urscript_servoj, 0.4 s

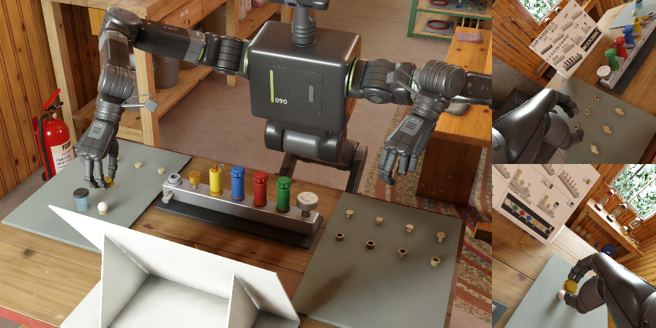R joints 132 46 -119 87 87 -58 44, 632 -278 110, 1 0 -100, 100 -3 1, 24, tips 15 26 124, 24 64 125, 6 65 125, -10 41 57, -22 41 51. L joints 151 80 -114 115 101 -75 14, 439 335 164, 0 0 -100, -93 38 0, 29, tips 15 -25 124, 23 -68 125, 6 -69 125, -10 -40 66, -22 -39 60. Torso joints 181. Base. Camera 1540 442 896, -77 -32 -56, -38 92 0
servoj([2.3082, 0.8031, -2.0808, 1.5174, 1.5212, -1.0111, 0.7727]) # right
rq_move(190) # right
set_thumb([0.015, 0.026, 0.124]) # right
set_index([0.024, 0.064, 0.125]) # right
set_middle([0.006, 0.065, 0.125]) # right
set_ring([-0.010, 0.041, 0.057]) # right
set_little([-0.022, 0.041, 0.051]) # right
servoj([2.6331, 1.3921, -1.9819, 2.0067, 1.7573, -1.3045, 0.2489]) # left
rq_move(179) # left
set_thumb([0.015, -0.025, 0.124]) # left
set_index([0.023, -0.068, 0.125]) # left
set_middle([0.006, -0.069, 0.125]) # left
set_ring([-0.010, -0.040, 0.066]) # left
set_little([-0.022, -0.039, 0.060]) # left
set_torso([0.181])
set_base([0.000, 0.000, 0.0000])

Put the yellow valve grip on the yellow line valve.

servoj([2.3878, 0.7024, -2.0395, 1.7273, 1.4952, -1.1166, 1.0497]) # right
rq_move(229) # right
set_thumb([0.016, 0.048, 0.118]) # right
set_index([0.022, 0.054, 0.122]) # right
set_middle([0.006, 0.054, 0.120]) # right
set_ring([-0.010, 0.043, 0.056]) # right
set_little([-0.021, 0.041, 0.051]) # right
servoj([2.6286, 1.3934, -1.9853, 2.0081, 1.7541, -1.2995, 0.2485]) # left
set_middle([0.006, -0.068, 0.125]) # left
set_little([-0.021, -0.039, 0.060]) # left
set_torso([0.182])
set_base([0.000, 0.000, 0.0001])
